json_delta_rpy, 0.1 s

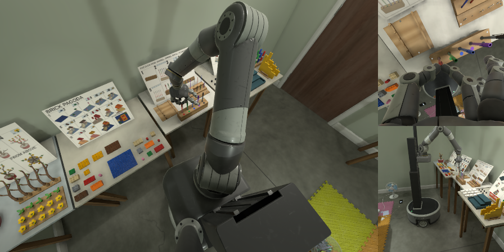R 585 -88 951, 10 -12 -99, -31 -95 8, 0, tips 0 -13 176, 30 105 171, 0 10 178, -30 108 171. Base. Head -25 60. Camera 1 129 1707, 45 -21 -87, -42 -91 0

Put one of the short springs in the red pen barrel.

{"arm": {"position": {"x": 0.0, "y": 0.1, "z": -0.8}}}
